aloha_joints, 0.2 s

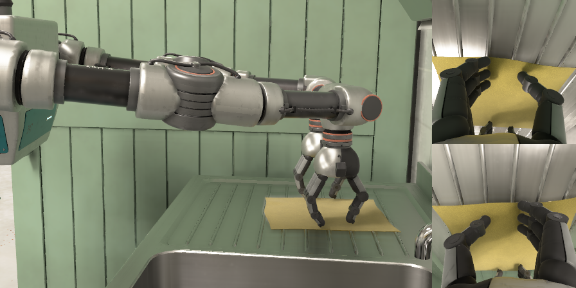R joints 82 -1 -78 20 -104 86 26, 736 -71 25, 1 0 -100, -100 8 -1, 45, tips 0 -32 145, 23 31 146, 0 31 146, -23 31 146. L joints 81 3 -73 21 -109 87 12, 748 124 24, 1 0 -100, 100 -8 1, 46, tips 0 32 145, 23 -31 147, 0 -31 147, -23 -31 146. Torso joints 709. Base. Camera 435 -1210 380, 5 98 -18, 100 -5 1
[1.413, 0.057, -1.268, 0.365, -1.902, 1.521, 0.215, 0.36, 0.000, 0.032, 0.145, 0.023, -0.031, 0.147, 0.000, -0.031, 0.147, -0.023, -0.031, 0.146, 1.429, -0.023, -1.361, 0.354, -1.823, 1.502, 0.451, 0.36, 0.000, -0.032, 0.145, 0.023, 0.031, 0.146, 0.000, 0.031, 0.146, -0.023, 0.031, 0.146, 0.709, 0.000, 0.000, 0.000]

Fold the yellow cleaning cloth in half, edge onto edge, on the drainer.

[1.404, 0.054, -1.270, 0.356, -1.904, 1.507, 0.211, 0.37, 0.000, 0.033, 0.145, 0.023, -0.031, 0.147, 0.000, -0.031, 0.147, -0.023, -0.032, 0.147, 1.419, -0.030, -1.363, 0.338, -1.825, 1.488, 0.442, 0.37, 0.000, -0.033, 0.145, 0.023, 0.031, 0.146, 0.000, 0.031, 0.146, -0.023, 0.031, 0.146, 0.709, 0.000, 0.000, -0.001]
